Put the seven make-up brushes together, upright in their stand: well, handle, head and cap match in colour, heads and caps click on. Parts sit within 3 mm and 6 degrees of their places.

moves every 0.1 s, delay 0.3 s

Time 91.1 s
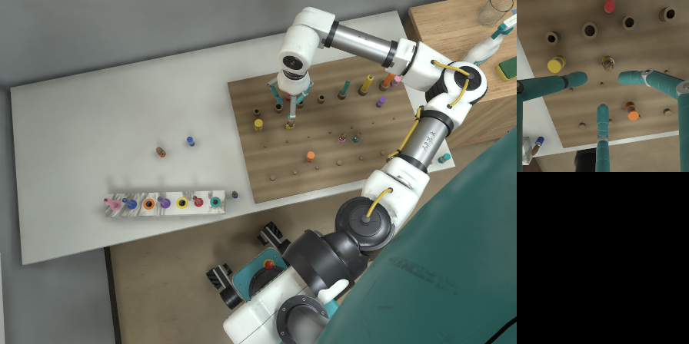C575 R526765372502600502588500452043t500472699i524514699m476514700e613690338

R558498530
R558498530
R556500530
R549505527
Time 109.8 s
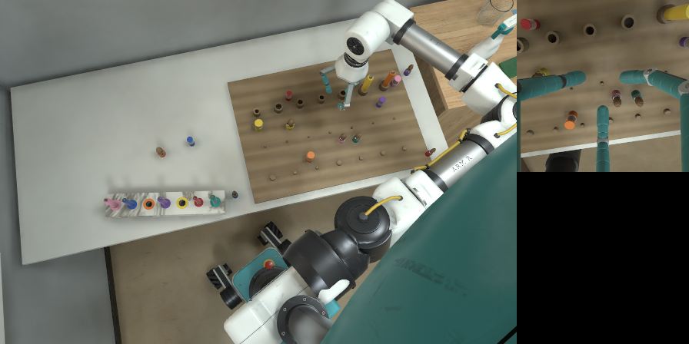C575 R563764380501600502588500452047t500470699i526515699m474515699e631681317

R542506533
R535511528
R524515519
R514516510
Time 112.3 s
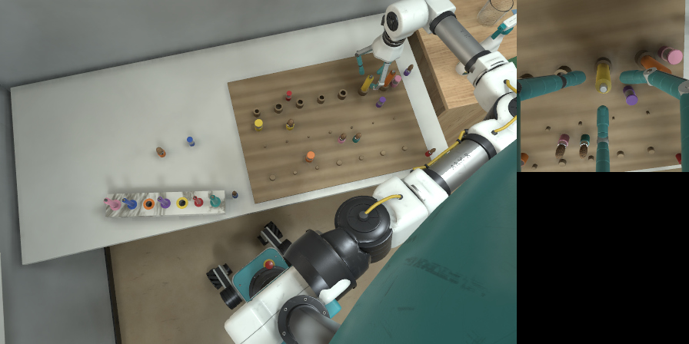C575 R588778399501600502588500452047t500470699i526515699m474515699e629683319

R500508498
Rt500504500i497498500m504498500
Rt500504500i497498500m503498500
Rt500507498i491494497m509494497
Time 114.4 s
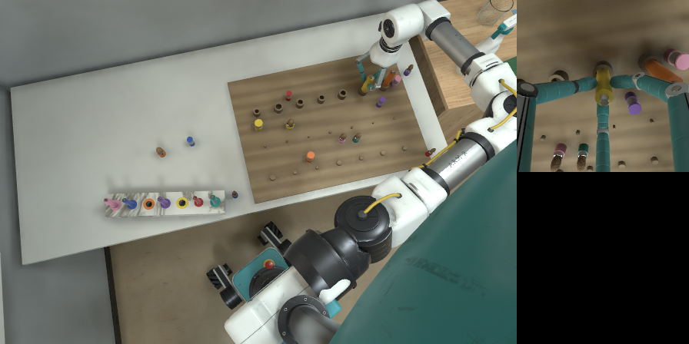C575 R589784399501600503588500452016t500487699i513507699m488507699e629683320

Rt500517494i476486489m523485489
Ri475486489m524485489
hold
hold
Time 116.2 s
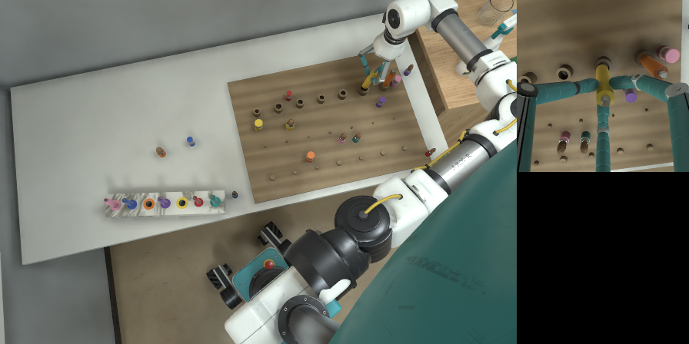C575 R588772399501600503588500452014t500488698i513508699m488507699e630682318

R447484473
R443493471
R442497469t500515495i476488490
R442499468
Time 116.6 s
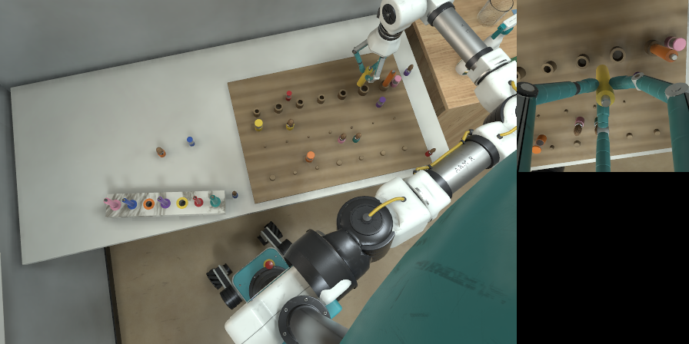C575 R576763394501600503588501452014t500488698i513507699m488507699e630682319

R444499467
R444499467
R444499468
R443499469t500514495i477489490m523488490
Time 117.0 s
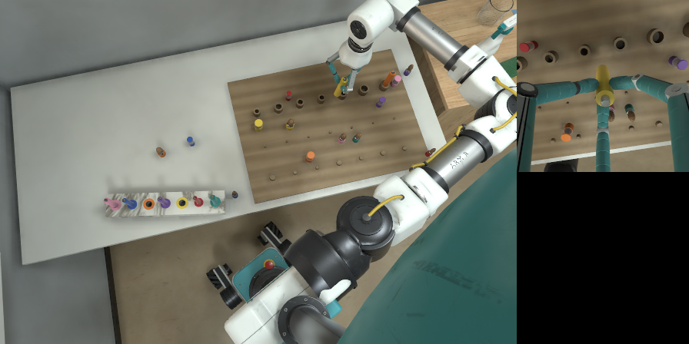C575 R557763384501600503588500452014t500488698i513508699m488507699e626684324

R443499470
R443499469499500501500
R444498469
R444498469
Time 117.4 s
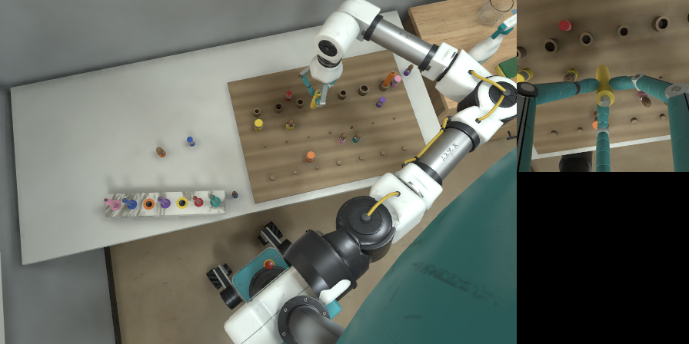C575 R537763374501600503588500452014t500488698i513508699m488507699e619687333

R444498469
R443498469e457511528
R443498469
R443498469
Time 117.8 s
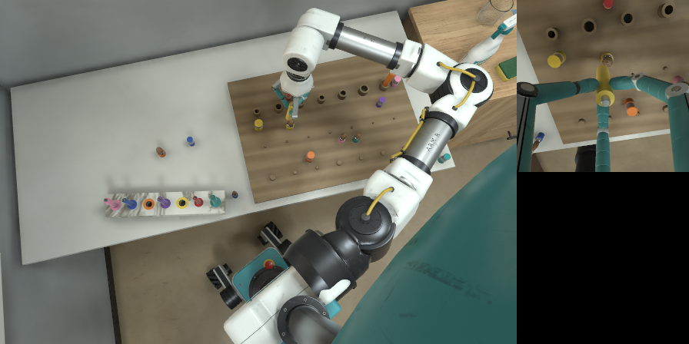C575 R517763364501600502588501452014t500488698i513508699m488507699e606692343

R443498469
R442498468
R442498468
R442498469e439506515
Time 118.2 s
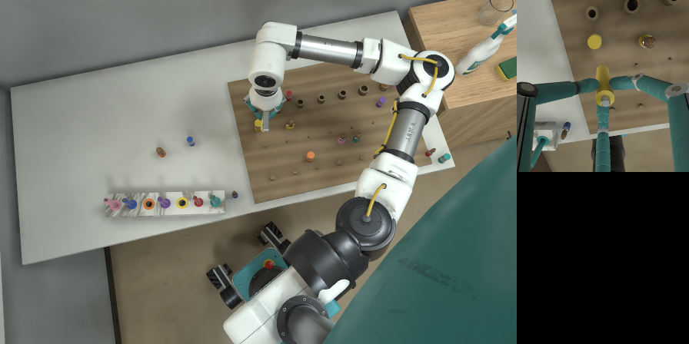C575 R498762355501600502588500452014t500488698i513508699m488507699e589696353

R442498469
R443498468i476488489m524488489
R444498467
R445498466
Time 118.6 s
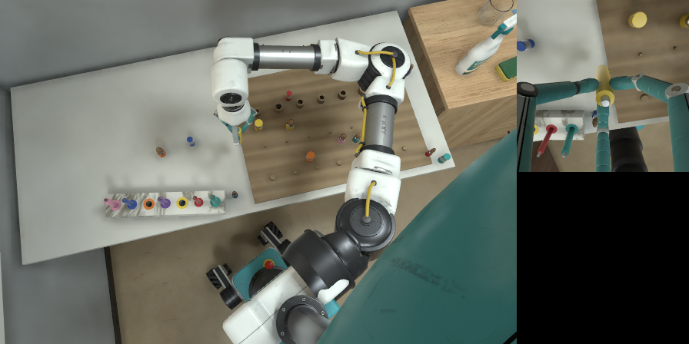C575 R477762345501600502588500452014t500488698i513508699m488507699e567699360

R446499464
R448500461
R452500457
R457500452
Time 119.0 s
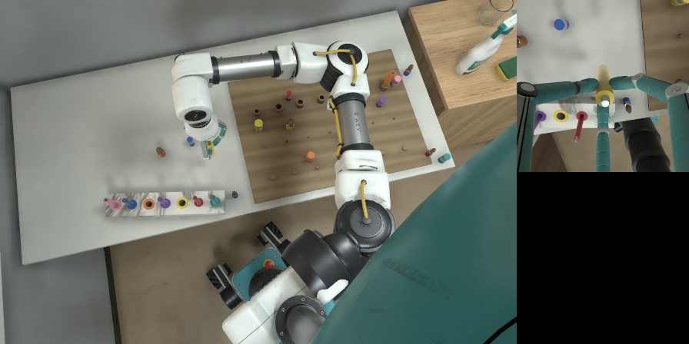C575 R458762335501600502588500452014t500488698i513508698m488507699e544701361

R467502446
R477505442
R486511446
R491515456
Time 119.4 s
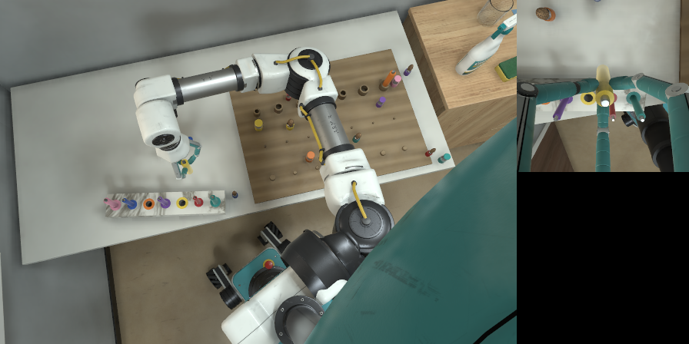C575 R442763320501600502588500452014t500488698i513508698m488507699e524702357

R495519471
R497518484
R499513494
hold
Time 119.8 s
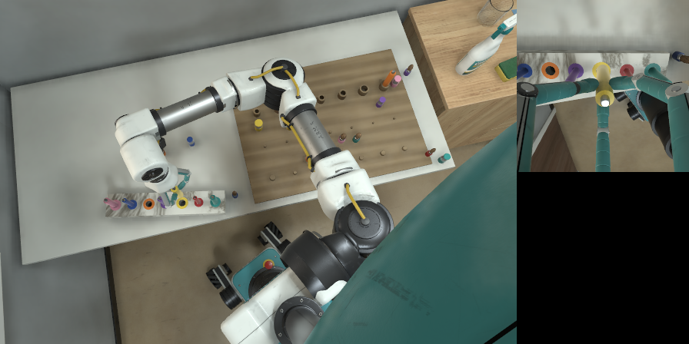C575 R438767304501600502588501452014t500488698i513508698m488507699e513705353

Rt500515495i475487489m525488489
hold
R500499498
Rt500514495i476488489
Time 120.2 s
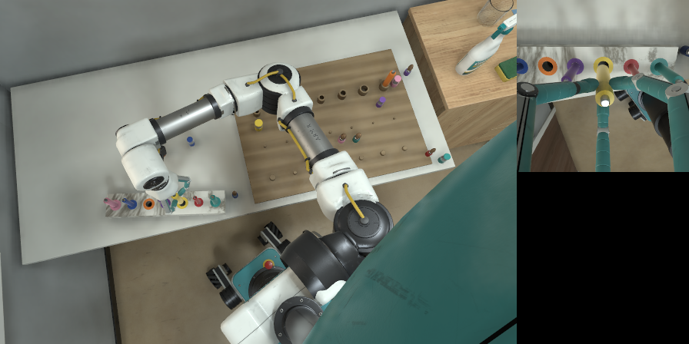C575 R437771303500600502588501452014t500488698i513508698m488507699e513707353

hold
hold
R501500499
hold
hold
R500499498
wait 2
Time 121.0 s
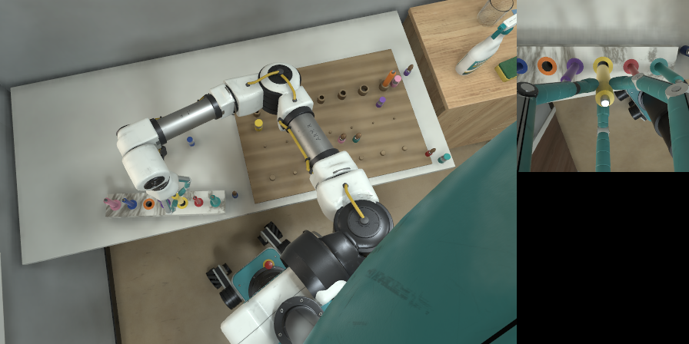C575 R438771303500600502588501452014t500488698i513508698m488507699e513708353

R499501499500500499500
R498502499500500498500
R497505500
R497507499500500498500
R499509499
R500509498
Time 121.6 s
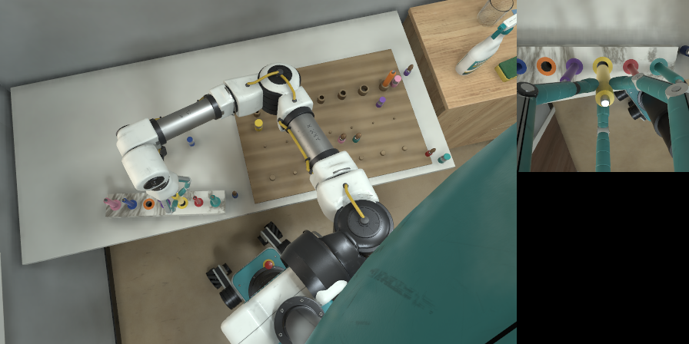C575 R437772303502600502588499452014t500488698i513508698m488507699e512708352

R500507498
R500505499500500500500
hold
R500501499
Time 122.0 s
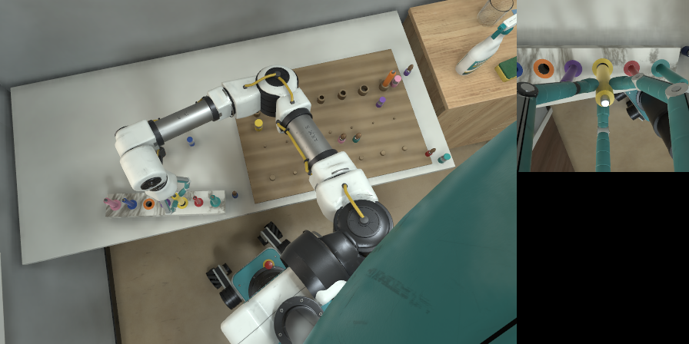C575 R437775303503600502588498452014t500488698i513508698m488507699e512709352

hold
hold
hold
R500499498
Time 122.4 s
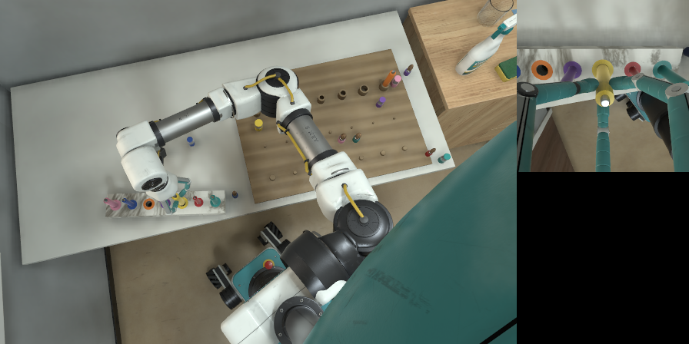C575 R437776303503600501588498452014t500488698i513508698m488507699e512710352

R500500498
R500501498
R500503498
R499503499
R499504499
R500504499
R500506498
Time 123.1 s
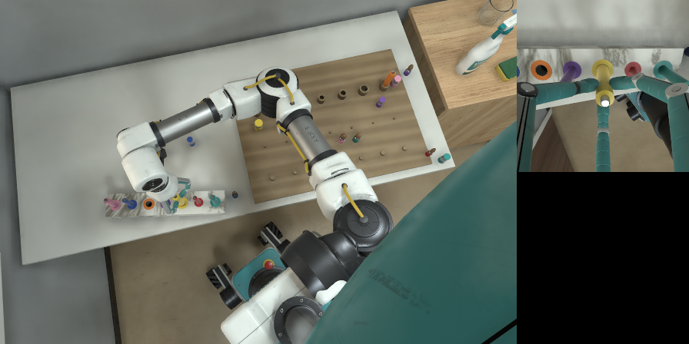C575 R437777303503600501588498452014t500488698i513508698m488507699e512710351

R500507498
R499508499
R499508499
R499507499t500513496i475487489m526489488
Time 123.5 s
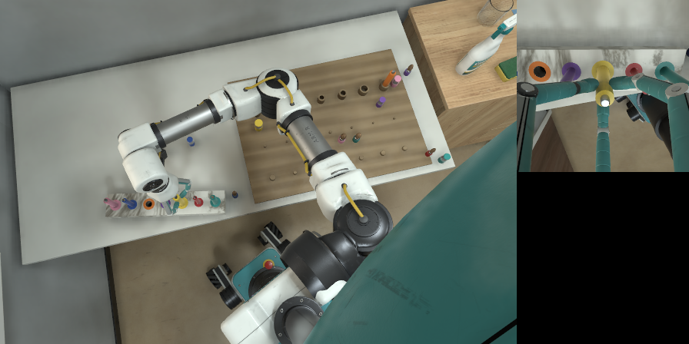C575 R437780303503600501588498452014t500488698i513508698m488507699e512712351

R500506498
R500504498
R500503498
R500502499i475489489m524489489
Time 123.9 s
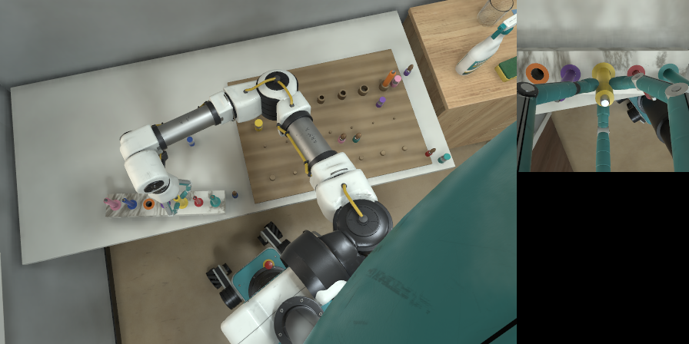C575 R437782303503600501588498452014t500488699i513507698m489507698e512713351

hold
hold
hold
Rt500510497i482492493m518492493
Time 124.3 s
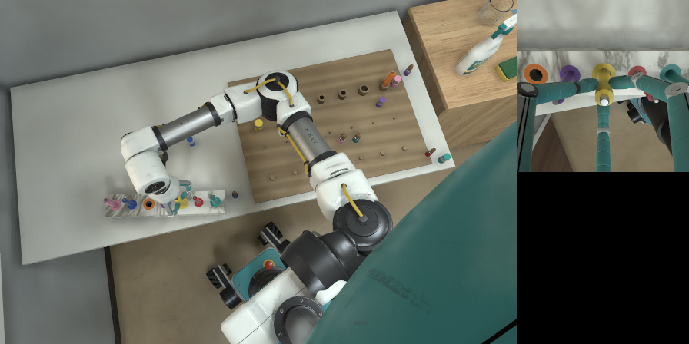C575 R437784303503600501588498452014t500488699i513507698m489507698e513713351

Rt500503499i494497498m506497498
Rt500499500i501500500m499500500
Rt500499500i501501500m499501500
Rt500498500i501501500m499501500
Rt500498500i501501500m499501500
Rt500493500i505503500m495503500
Rt500490500i508505500m491505500
Rt500491500m492504500
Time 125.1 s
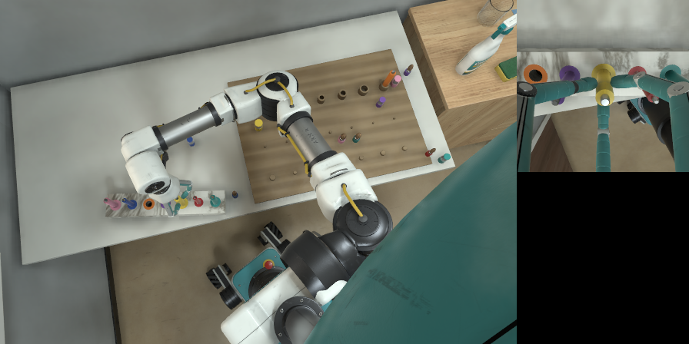C575 R437784303503600501588498452020t500485699i515509699m486509699e513713351

Ri503502500
hold
R500496498
R500493498t500499501i500500501
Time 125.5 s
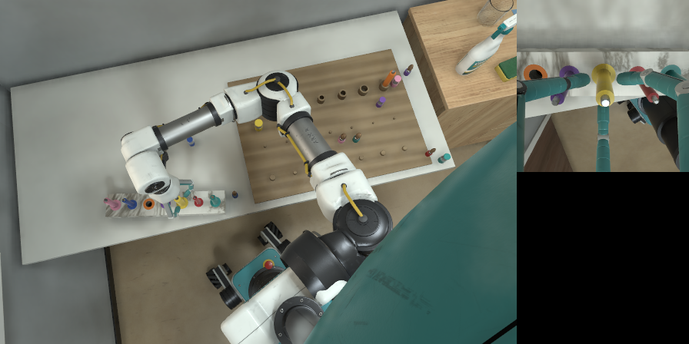C575 R437784303503600501588498452039t500474699i523513699m477513699e513713351

R500490498
R500488499
R500484499
R500482499
R500479498
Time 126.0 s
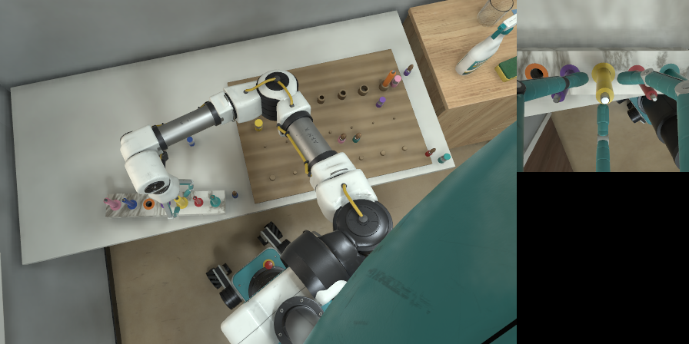C575 R437782303503600501588498452040t500473700i523513700m477513699e512712351

R500479498
R500484498
hold
hold
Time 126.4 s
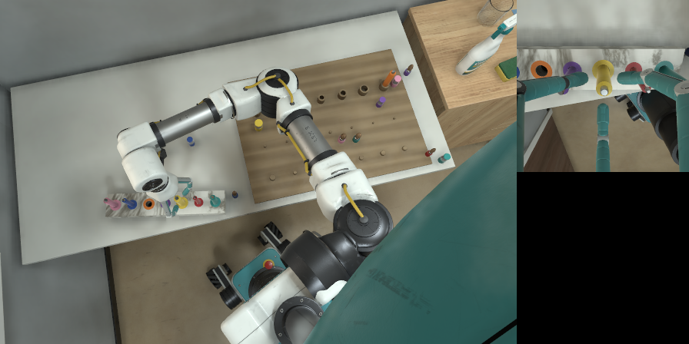C575 R437776303503600501588498452040t500473700i523513700m477513699e512709352

hold
R501492499
R503484500
R511477504
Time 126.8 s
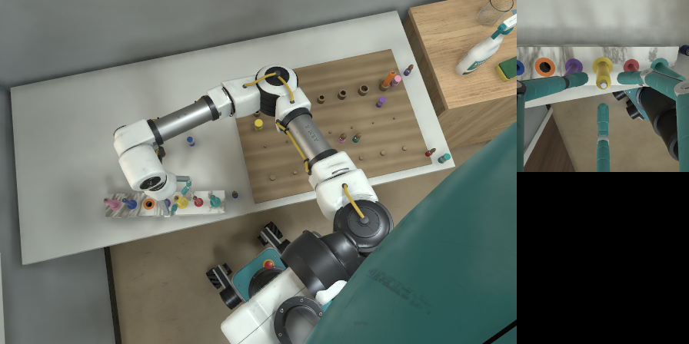C575 R437773303503600501588498452040t500473700i523513700m477513699e511708352

R521475511t500498500i502501500m498501501
R535480521
R546487528
R553494533
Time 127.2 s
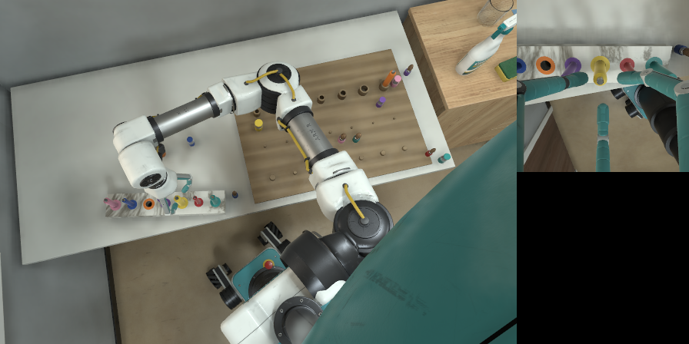C575 R440767304503600502588498452041t500473700i523513700m477513699e514705353

R556498533
R557499533
R558499533
R557499534
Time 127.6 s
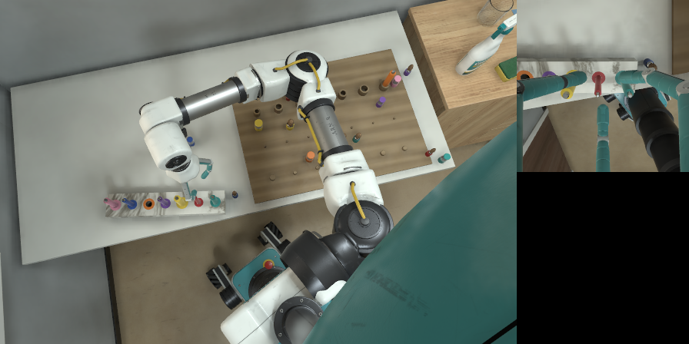C575 R457764315502600501588499452044t500471700i525514700m476514700e534704359

R556499534
R555499534500500500500e578489493
R555499534
R556499534
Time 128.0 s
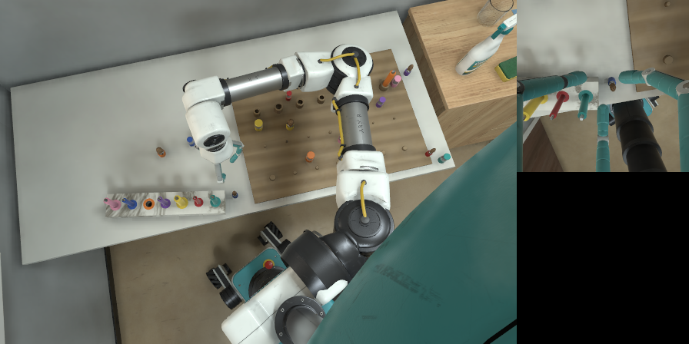C575 R477764326502600501588499452044t500471700i525514700m476514700e559702360

R557499533
R557499533
R556499533
R555499534501500500500
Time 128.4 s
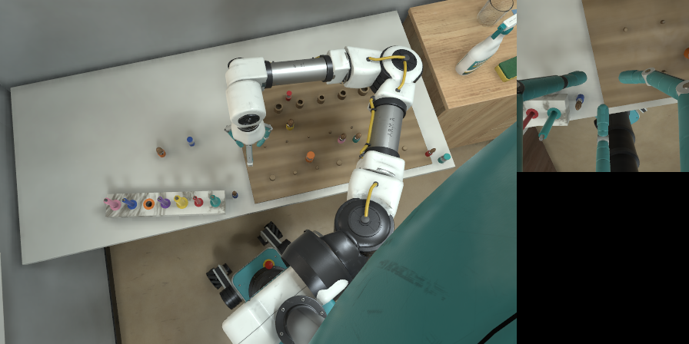C575 R497764338502600501588499452044t500471700i525514700m476514700e585698355

R555500535
R555499534
R556499534
R556498534
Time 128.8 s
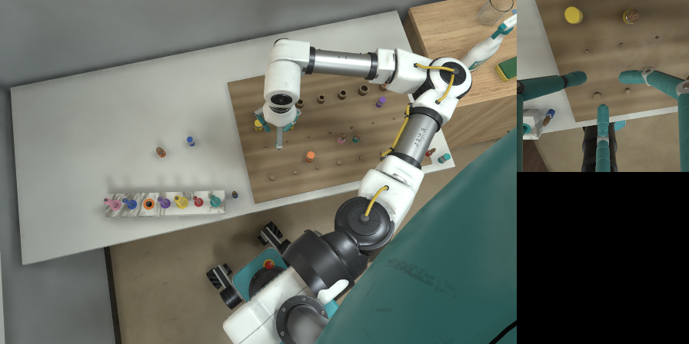C575 R516764350502600502588499452044t500471700i525514700m476514700e607693343

R557499534
R556499535
R556500534
R556500534
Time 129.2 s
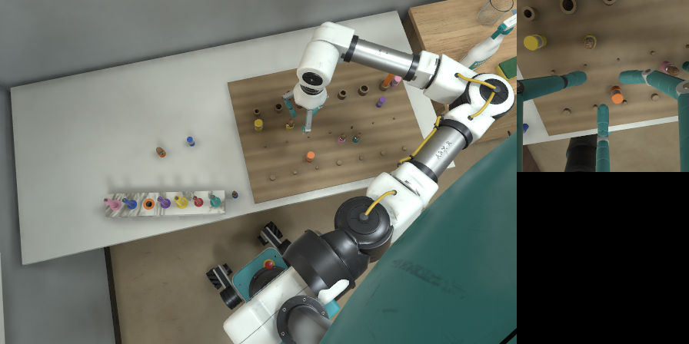C575 R536764361502600502588499452044t500471700i525514700m476514700e621687330

R556500534501500500500
R557499535e516492477
R556499535
R556499534
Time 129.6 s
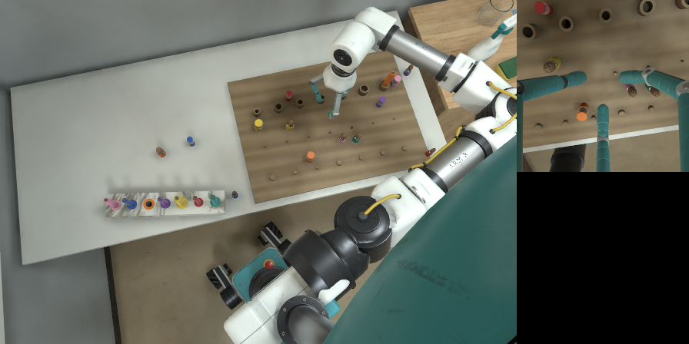C575 R556764373501600502588499452044t500471700i525514700m476514700e629682320

R556500533501500500500
R556499532
R556498531
R556499533e500503500
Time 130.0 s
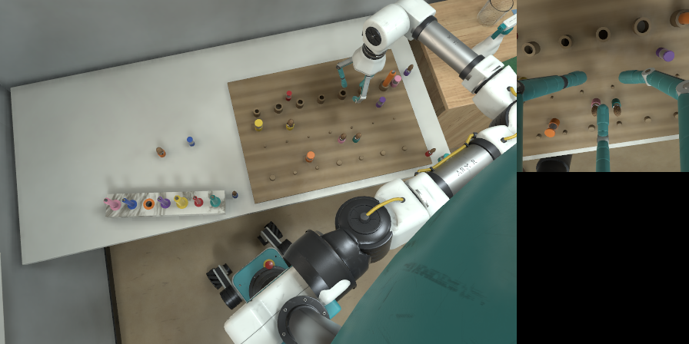C575 R575765385501600502588500452044t500471700i525514700m476514700e633680314

R556501533501500500500
R549506530
R540510524
R527515516
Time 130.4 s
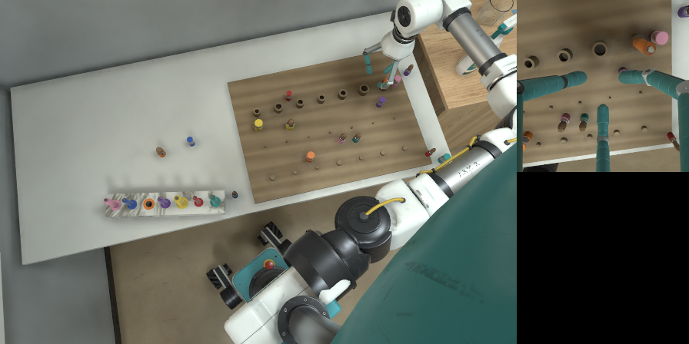C575 R595765396500600502588501452044t500471700i525514700m476514700e633680313

R515516509
R506512503
hold
hold
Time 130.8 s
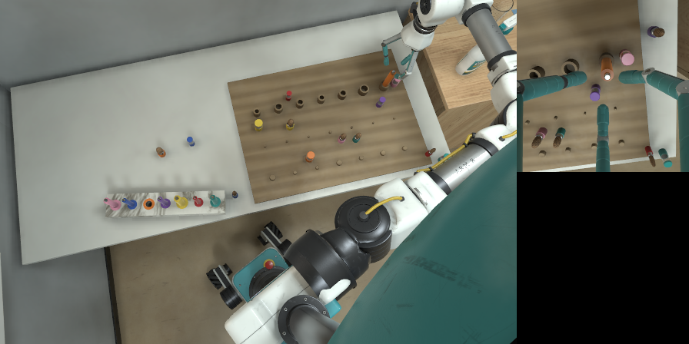C575 R607770403500600502588501452044t500471700i525514700m476514700e632681316

hold
hold
hold
hold
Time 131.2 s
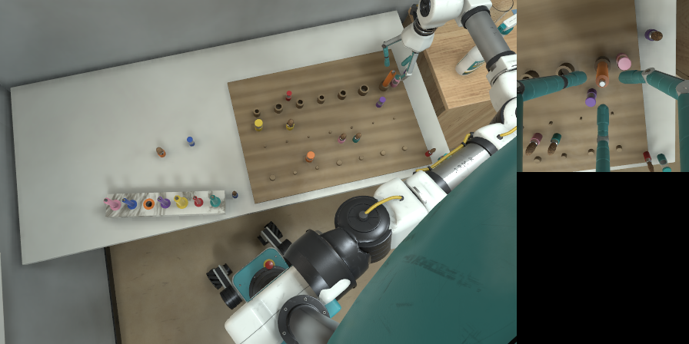C575 R607772403501600503588501452044t500471700i525514700m476514700e632681316

R499498499
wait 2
R499501498
R498504498
R498510498
R499514498
R500516498
R500516499
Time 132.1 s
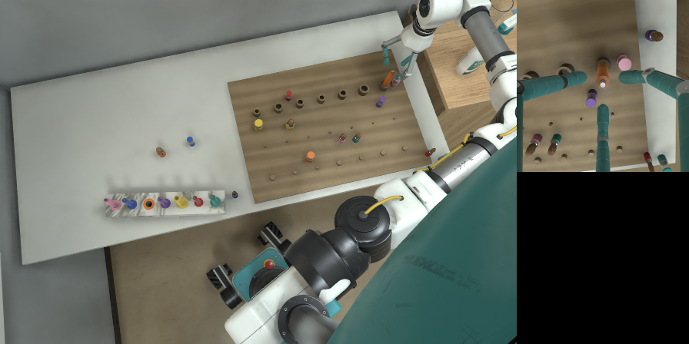C575 R607773404501600503588501452044t500471700i525514700m476514700e631682316

R500516499
R500516499t500504500i497498500m503498500
R500514498t500506500i495497500m505497500
R500510498t500506500i495497500
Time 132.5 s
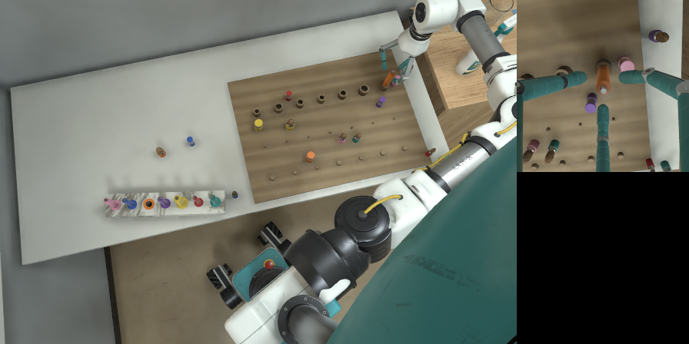C575 R607778404501600503588501452044t500471700i525514700m476514700e631682318

Rt500505498i494497498m506496498
Rt500501500i498499500m501499500
hold
Rt500499501
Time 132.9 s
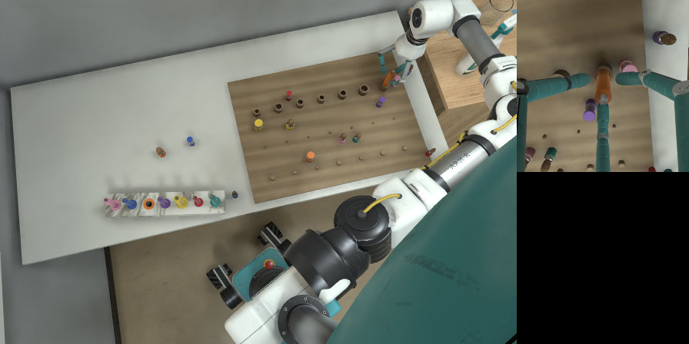C575 R607783404501600503588501452033t500477700i520511700m480511700e630683318

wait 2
Rt500506500i495497500m505497500
hold
Rt500506500i495497500m505497500
Rt500502499i498499499m502499499
Rt500509497i489494496m511494496
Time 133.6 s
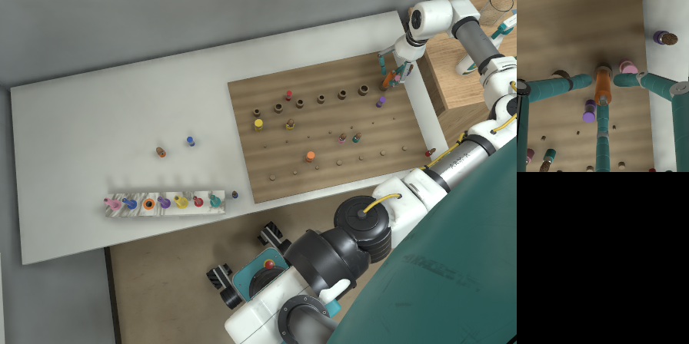C575 R607784404501600503588501452025t500481700i516509700m483509700e630683318

Rt500502500i498499500m503499500
Rt500507498i491495497m509495497
Rt500515494i480488491m520488491
Rt500522491i471484486m528483486
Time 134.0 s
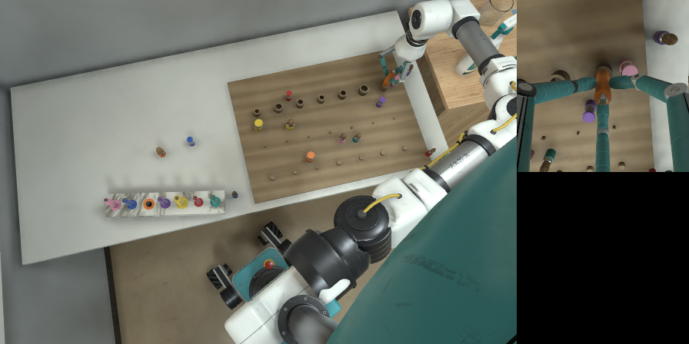C575 R607784404501600503588501452015t500486699i512507699m488507699e630683318

Rt500518493i475486488m525485488
hold
hold
R499497499
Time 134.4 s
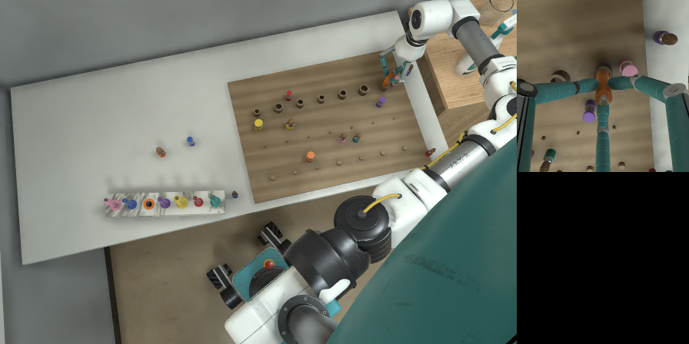C575 R607784404501600503588501452013t500488698i511507699m488507699e630683318

R499494499
R499491499
R500489499
R500488498
R500486498
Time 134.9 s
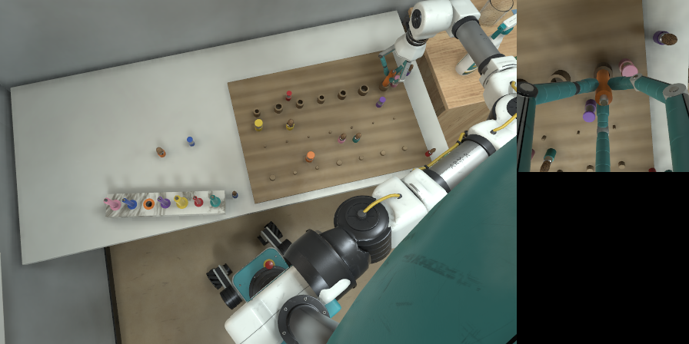C575 R607783404501600503588501452013t500488698i511507699m488507699e630683318

R499484498
R499483499
R499480498
R498477498
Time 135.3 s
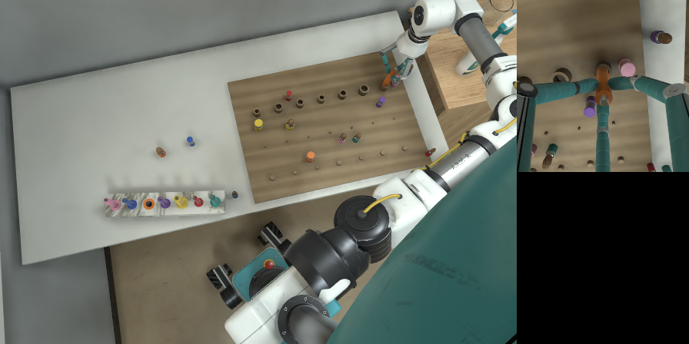C575 R607779404501600503588501452013t500488698i511507699m488507699e631682317

R493470496
R485466493e502502498
R470469485i474486488m526486488
R455476479
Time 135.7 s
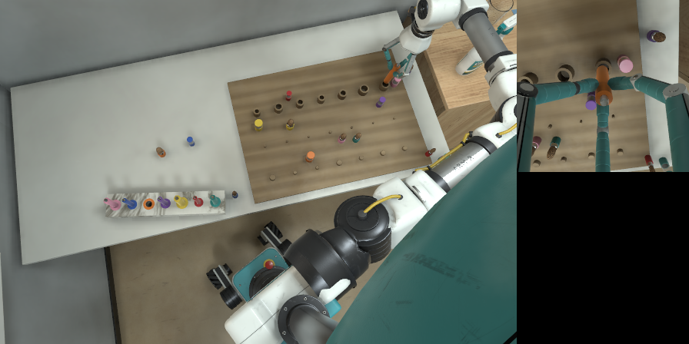C575 R606772404501600503588501452013t500488698i511507699m488507699e631681316

R445487474
R441494473
R439498473
R438500473
